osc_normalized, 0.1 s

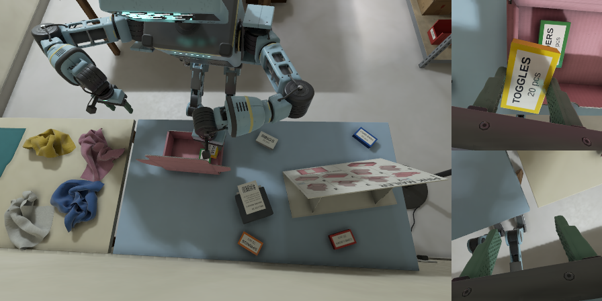R 423 -264 150, 0 0 -100, 0 -100 0, 70. L 510 146 128, 0 1 -100, -7 -100 -1, 50. Base. Camera 810 310 980, -32 -12 -94, -19 98 -6

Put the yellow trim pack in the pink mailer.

[0.000, 0.000, 0.000, 0.000, 0.000, 0.000, -0.26, 0.025, -0.154, -0.002, -0.002, 0.007, 0.044, 0.25, 0.000, 0.000, 0.000]
